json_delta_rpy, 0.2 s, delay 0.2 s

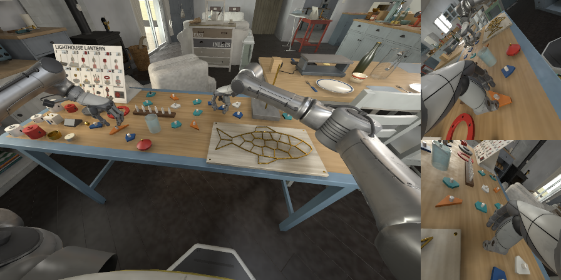R 756 41 32, 4 6 -100, 54 84 7, 35, tips 14 25 134, 25 76 135, 7 76 136, -11 43 72. L 585 522 32, 2 -7 -100, -30 95 -7, 35, tips 14 -25 134, 25 -76 135, 6 -76 135, -11 -43 72. Base. Head 7 45. Camera 136 13 440, 69 9 -72, 13 -99 0

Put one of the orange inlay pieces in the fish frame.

{"right": {"position": {"x": 18.5, "y": -3.3, "z": 12.3}, "rotation": {"roll": -0.1, "pitch": 0.0, "yaw": -4.7}, "grip": 0.33}, "left": {"grip": 0.33}}
